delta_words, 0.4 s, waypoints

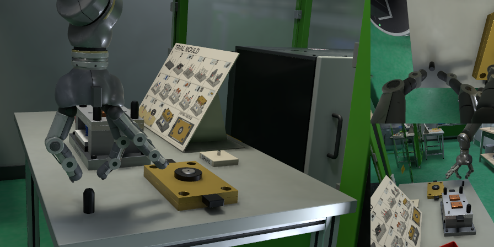R -154 258 750, 0 100 0, 93 0 37, 25, tips 0 -25 176, 30 124 157, 0 23 178, -30 122 159. Camera 340, 1 22 98, 100 -5 0

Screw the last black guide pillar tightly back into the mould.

R down 3 tipaway 0 close 1t500500500i500499501m500500500r500503497
